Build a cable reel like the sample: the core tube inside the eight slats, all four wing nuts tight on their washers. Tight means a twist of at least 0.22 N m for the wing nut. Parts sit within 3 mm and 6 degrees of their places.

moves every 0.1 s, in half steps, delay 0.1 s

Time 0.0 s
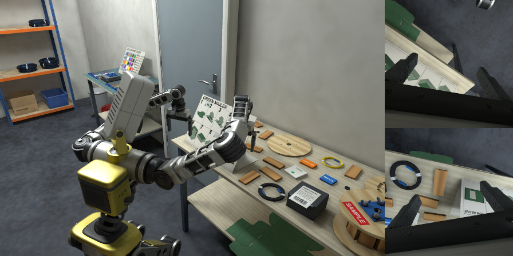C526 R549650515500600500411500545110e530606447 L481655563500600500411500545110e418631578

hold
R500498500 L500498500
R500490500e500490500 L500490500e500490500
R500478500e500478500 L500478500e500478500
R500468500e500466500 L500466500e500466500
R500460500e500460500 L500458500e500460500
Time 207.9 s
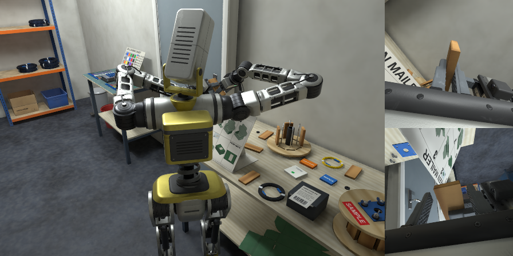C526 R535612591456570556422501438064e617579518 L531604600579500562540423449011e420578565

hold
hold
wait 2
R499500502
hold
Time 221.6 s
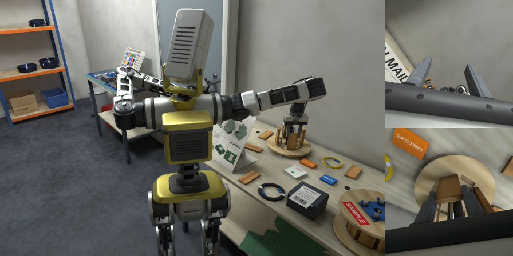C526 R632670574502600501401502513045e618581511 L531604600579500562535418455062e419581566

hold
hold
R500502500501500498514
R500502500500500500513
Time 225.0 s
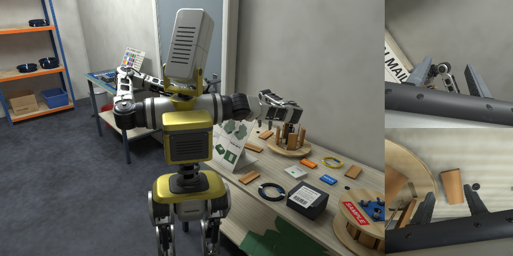C526 R604679617511599512425500566054e610620539 L531604600579500562535418455062e419581566

R500512504501502498500
hold
hold
hold
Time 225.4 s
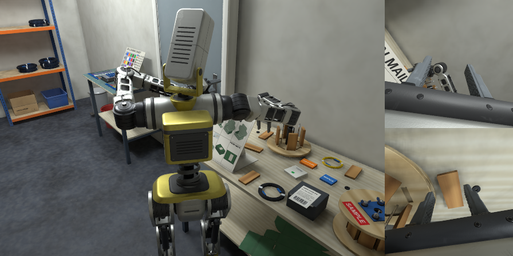C526 R604683618512598513426501568054e609622540 L531604600579500562535418455062e419581566

R499504502
R499510502
R499520502
R500526500
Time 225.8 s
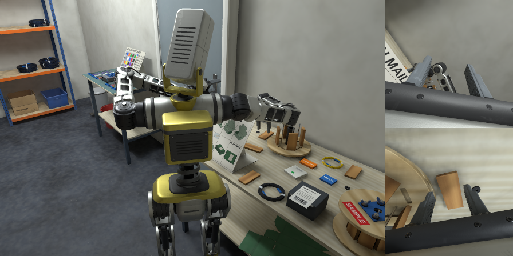C526 R604684618512598513426500568054e609623541 L531604600579500562535418455062e419581566

R500534500
R499536502
R497536501
R499532502
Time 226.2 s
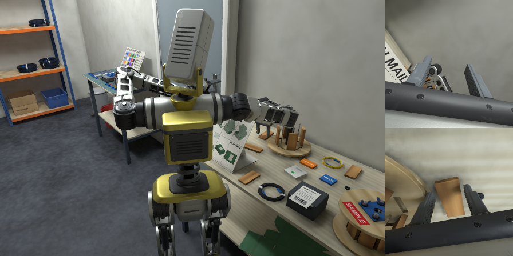C526 R604691619512598513426501568054e608625541 L531604600579500562535418455062e419581566

R499522502
R499512502
R500506500
hold
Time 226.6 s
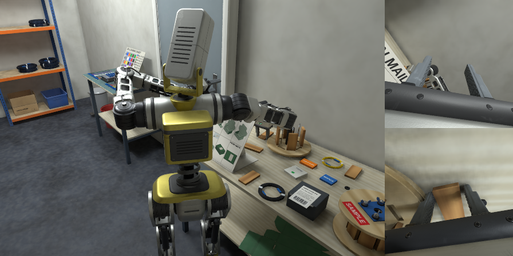C526 R604695619512598513426501568054e606628542 L531604600579500562535418455062e419581566

R500500500
hold
R500498500500502500460
R500500500500502500460
R500500500500500500460
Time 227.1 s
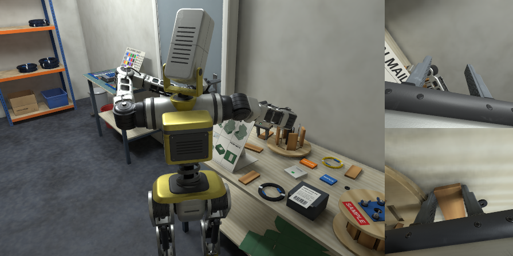C526 R604695619512598513427501568045e606628542 L531604600579500562535418455062e419581566

R500500500500500500490
R500500500500500500490
R500500500500500500490
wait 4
R500494500
R500484500
R502472501
R500462500500498500500
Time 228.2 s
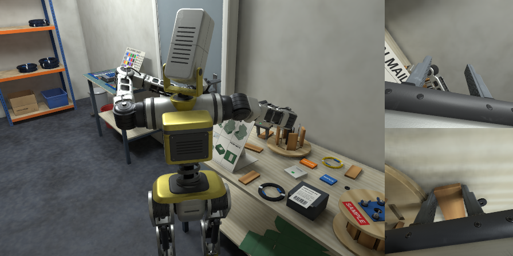C526 R604694619512598512427501568045e607627542 L531604600579500562535418455062e419581566

R498448499500494500500
R498438496500490500500
R494432494500484500500
R492428495500476500500
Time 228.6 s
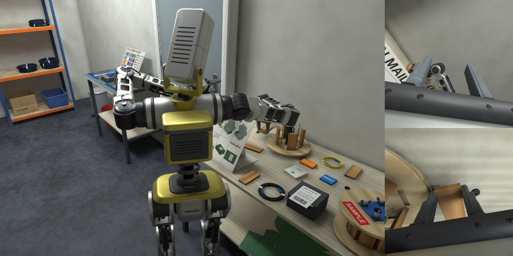C526 R603684619512598513424500565045e609623540 L531604600579500562535418455062e419581566

R490426493500472500500
R488426492499472502500
R485428493500470500500
R483428494503470499500
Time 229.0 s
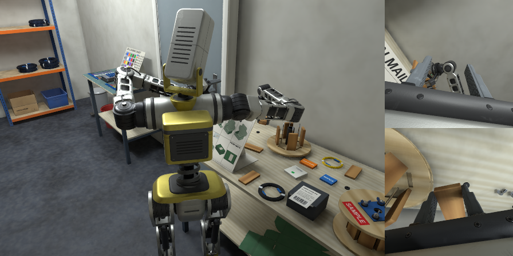C526 R601668617509598515413500549045e612616538 L531604600579500562535418455062e419581566

R480434494504470500500
R476438496506470502500
R472442499507472500500
R468444501510472499500e505480496
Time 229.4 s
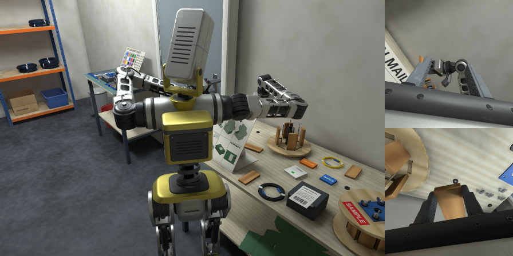C526 R597653616505598520404499528045e614611536 L531604600579500562535418455062e419581566

R468444501509470501500e505480496
R469442499509470501500
R469444499509470501500
R470444502512472500500
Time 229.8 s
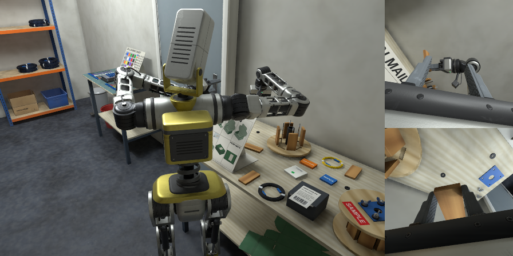C526 R590641616500596527400498507045e615608536 L531604600579500562535418455062e419581566

R469444504512472500500
R470444502510470499500
R472444503509470501500
R470444502511470502500
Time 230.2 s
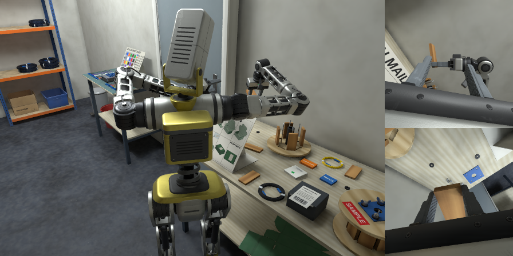C526 R584629616493594534401499485045e614607537 L531604600579500562535418455062e419581566

R466448497511472502500
R459452490513474501500
R450464482516476505500
R444474476516480508500
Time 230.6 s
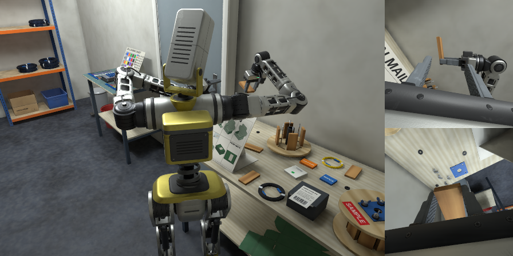C526 R576618616485591540407500464045e613606540 L531604600579500562535418455062e419581566

R440484468520482510500
R433488464520482513500
R431488460520482513500
R430486462520484513500
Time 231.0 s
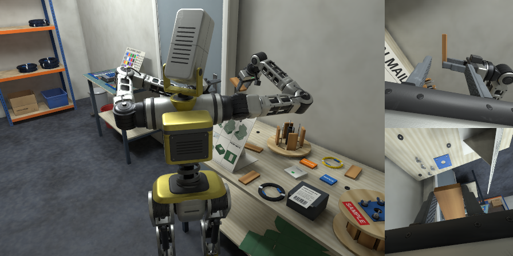C526 R563613609473583549413500451045e617602532 L531604600579500562535418455062e419581566

R432490461518484512500
R437494462514486511500
R445498464509490508500
R451498469507494504500
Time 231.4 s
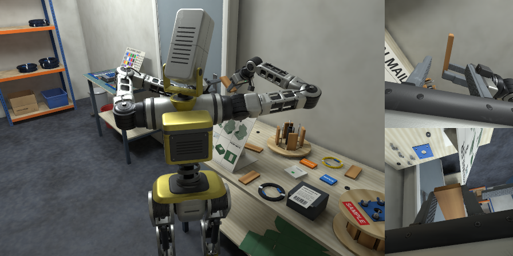C526 R549611601460573555419500442045e619591521 L531604600579500562535418455062e419581566

R457500470505498503500
R464500472
R469500475
R475500479
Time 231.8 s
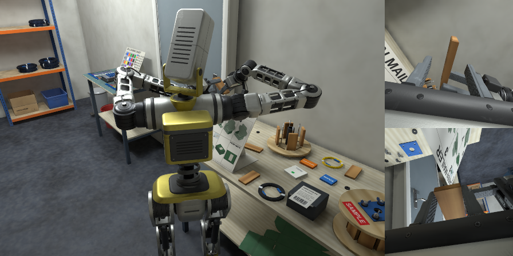C526 R540611594457570557420500440045e619592522 L531604600579500562535418455062e419581566

R481500485
R487498491
R493500496
R498500499
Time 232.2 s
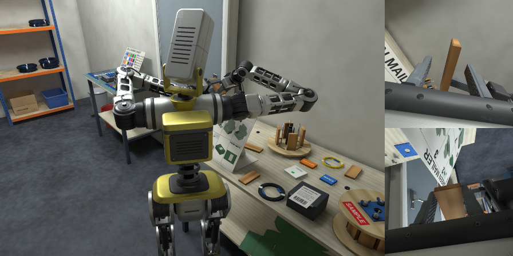C526 R535611591457570557420500440045e618599528 L531604600579500562535418455062e419581566

hold
hold
L500500500500500500460
L500500500500500500460
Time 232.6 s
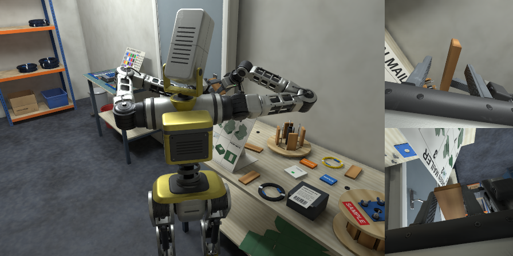C526 R535611591457570557420500440045e618599528 L531604600579500562535418455062e419581566

L500500500500500500460
L500500500500500500478
hold
hold
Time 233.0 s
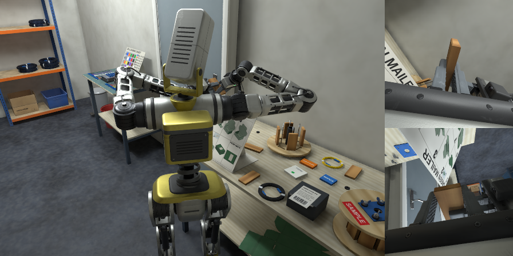C526 R535611591457570557420500440045e618599528 L531604600579500562535418455011e419581566

hold
hold
R500500500500500500519
hold
hold
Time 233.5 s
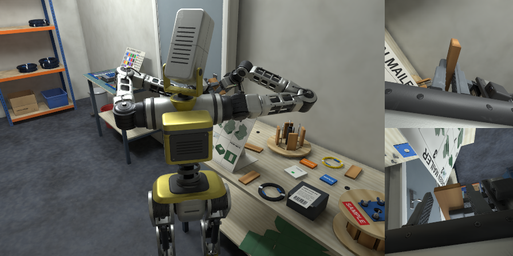C526 R535611591457570557420500440064e618599528 L531604600579500562535418455011e419581566

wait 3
R502494497499502502500 L500500500497500498500
R505486492496506502500 L500500500493500496500
R511474486493510507500e503484488 L500500500489500491500e497506501
R515464481489516510500e505478482 L500500500484500487500
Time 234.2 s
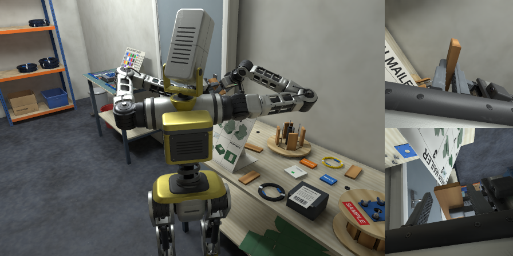C526 R535610590458571557419499441064e618599528 L531604600579500562534416457011e419581566

R517460480488520511500e499492497 L500500500481500485500
R514462485487522513500 L500500500479500481500
R508472491484524514500 L499502502477500480500
R502478497484524514500 L499500502476500482500
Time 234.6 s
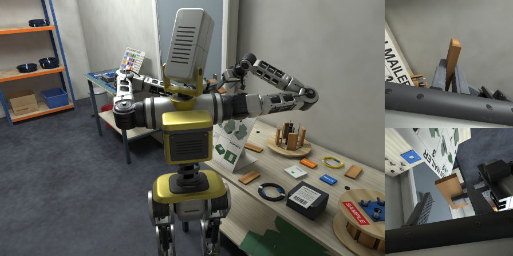C526 R539602586459572557412487454064e618597528 L531604600579500562524408469011e418585566

R499484502486524515500 L500500500476500482500
R499486502486524515500 L501500498477500480500
R499488502486524515500 L500500500477500480500
R498488503486524515500 L499498502479500481500
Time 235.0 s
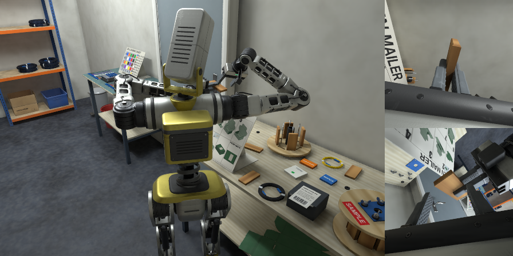C526 R539598586462574555408473472064e614602539 L531604600579500562511402486011e417591567

R498488503484524514500 L500500500478500483500
R498486503484524514500 L501500498476500482500
R496486502486524515500 L500500500477500480500
R497488501486524515500 L500500500477500480500e496522500
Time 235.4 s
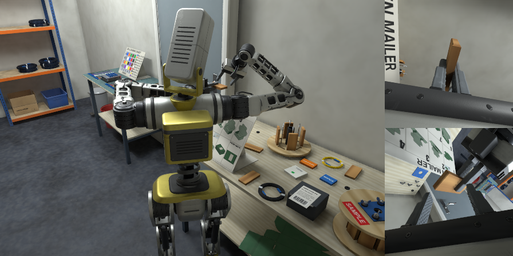C526 R538595586463576554408461493064e611602546 L531604600579500562498400504011e416597567

R499488502486524515500 L500498500477500480500
R498488503486524515503e493480510 L501500498478500483500
R498488503484524514500e495482511 L498502499476500482500
R498488503484524514495e491486513 L498500499477500480500
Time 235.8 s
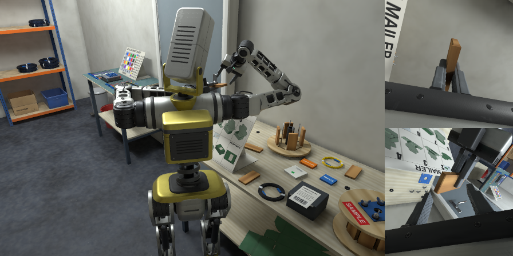C526 R538592587465578552414451514064e609599549 L531604600579500562484403521011e416602567

R495490504486524515500e495486508 L500498500477500480500e501518498
R494494506486524515485e499484502 L500500500478502483500e499524497
R496494507486524515500e497488505 L500500500478502483500e500530496
R496496507486524515493 L500500500477500480500e502530497
